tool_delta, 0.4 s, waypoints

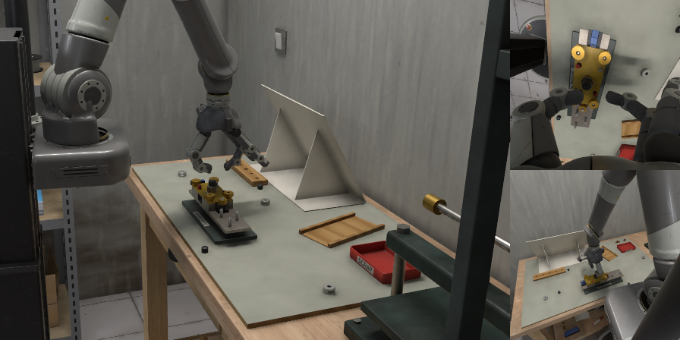R -81 570 1690, 1 100 0, 86 -1 50, 36, tips 0 -31 158, 30 123 159, 0 28 160, -30 123 158. Base. Camera 707, 1 32 95, 100 -3 0

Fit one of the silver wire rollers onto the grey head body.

R502548505500501553501t500499501i500503497m500500500r500502498 B500500500
